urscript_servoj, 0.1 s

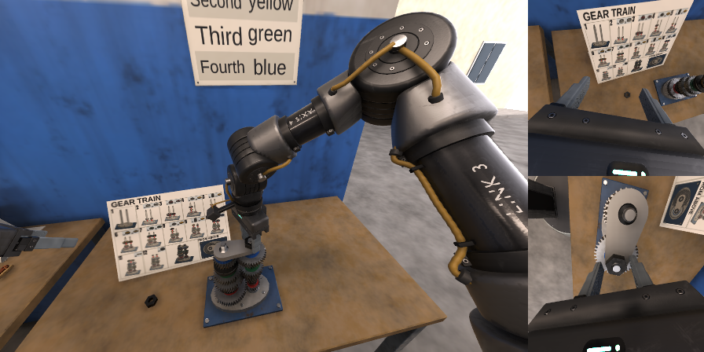R joints 131 1 -128 106 -44 30 -101, 477 -47 1043, 0 0 -100, 91 41 0, 46. L joints 137 76 -120 122 -61 3 -66, 514 410 1116, 59 -27 -77, -41 -91 0, 88. Torso joints 728. Base. Head -11 30. Camera 139 -18 1449, 85 -17 -50, -20 -98 0
servoj([2.2824, 0.0092, -2.2318, 1.8422, -0.7746, 0.5293, -1.7551]) # right
rq_move(148) # right
servoj([2.3993, 1.3268, -2.0874, 2.1272, -1.0661, 0.0517, -1.1452]) # left
rq_move(50) # left
set_torso([0.728])
set_base([0.000, 0.000, 0.0000])
set_head([-0.1990, 0.5224])

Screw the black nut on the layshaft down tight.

servoj([2.2843, 0.0082, -2.2351, 1.8360, -0.7719, 0.5389, -2.0261]) # right
rq_move(224) # right
servoj([2.4023, 1.3259, -2.0858, 2.1263, -1.0691, 0.0548, -1.1441]) # left
set_torso([0.726])
